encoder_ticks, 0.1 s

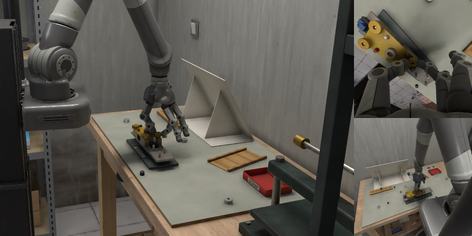R joints -37 24 -23 134 16 28 26, 422 99 108, 0 0 -100, 78 -62 0, 19, tips 0 -23 175, 30 97 175, 0 20 177, -30 95 176. Torso joints 883. Base. Camera 54 -1498 707, 25 91 -32, 97 -25 3
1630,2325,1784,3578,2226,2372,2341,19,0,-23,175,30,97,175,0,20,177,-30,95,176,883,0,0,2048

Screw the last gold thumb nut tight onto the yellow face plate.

1628,2325,1783,3578,2228,2372,2345,13,0,-21,175,30,95,176,0,17,177,-30,95,176,883,0,0,2048
